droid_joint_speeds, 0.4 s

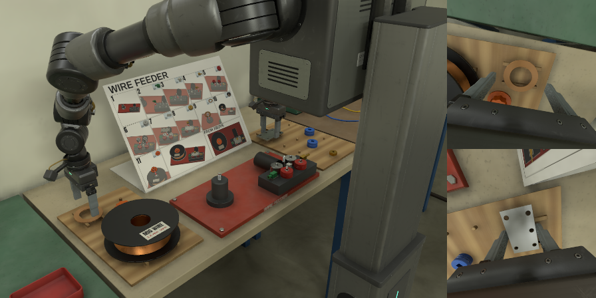R joints 67 29 -122 50 -44 9 -151, 554 -400 32, 0 0 -100, 100 2 0, 57. L joints 72 26 -127 53 -44 12 -145, 573 373 57, 0 0 -100, 100 -3 0, 102. Torso joints 940. Base. Camera -414 755 731, 65 -61 -46, -69 -73 -1

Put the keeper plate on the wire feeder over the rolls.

[0.28, 0.29, 0.09, 0.80, -0.22, -0.35, 0.26, 0.57, 0.00, 0.00, 0.00, 0.01, 0.00, 0.00, 0.00, 0.07, 0.000, 0.000, 0.000, 0.000]
